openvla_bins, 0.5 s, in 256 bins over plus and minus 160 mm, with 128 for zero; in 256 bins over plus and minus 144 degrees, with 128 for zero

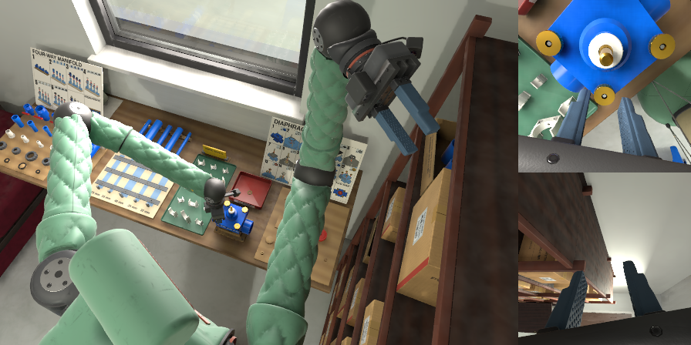R 213 -49 501, 41 83 -38, 20 -49 -85, 40. L -162 177 1490, 0 54 84, 21 82 -53, 31. Base. Camera 1482, 1 -55 -84

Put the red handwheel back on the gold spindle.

128 128 128 128 128 128 94 180 148 102 128 123 121 72 128 128 128
